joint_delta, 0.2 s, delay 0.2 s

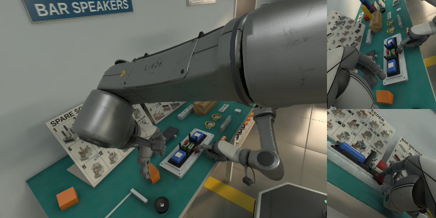R joints 48 -13 -104 67 -14 -109 120, 498 201 -6, 59 -15 -79, 77 -19 61, 0, tips 27 85 102, 31 117 132, 6 44 70, -10 41 63. L joints 84 89 -96 88 144 -63 -81, 566 486 218, 0 0 -100, -21 98 0, 66, tips 12 -10 134, 26 -92 135, 7 -92 135, -11 -44 71. Torso joints 704. Base. Camera 347 744 565, 48 -73 -49, -86 -49 -11

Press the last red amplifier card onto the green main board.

R498501498498499503502500t500500501i501501500m500500499r500500500 L500500500500500500500501t500500500i500500500m500500500r500500500 B500500500
